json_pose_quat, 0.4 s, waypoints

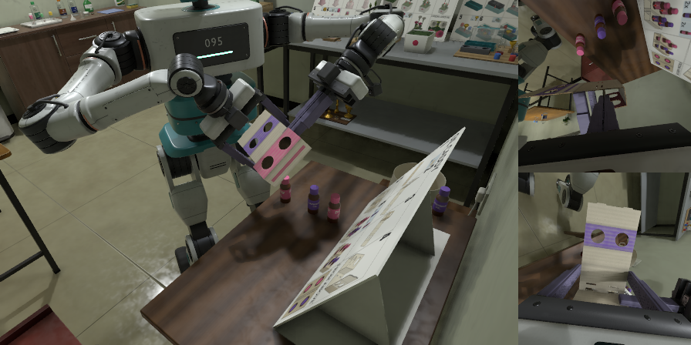R 429 24 181, 0 64 -77, -1 77 64, 111. L 477 48 229, 0 -77 -64, 100 0 0, 1. Camera 1035 -267 582, -75 32 -58, 42 91 -5
{"right": {"position": [0.429, 0.024, 0.181], "rotation": [0.003, -0.002, 0.940, 0.342], "gripper": 0.111}, "left": {"position": [0.477, 0.048, 0.229], "rotation": [0.300, 0.643, 0.640, -0.297], "gripper": 0.001}}

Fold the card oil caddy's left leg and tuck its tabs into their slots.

{"right": {"position": [0.429, 0.023, 0.181], "gripper": 0.101}, "left": {"position": [0.475, 0.052, 0.226], "rotation": [0.299, 0.643, 0.639, -0.298], "gripper": 0.000}}
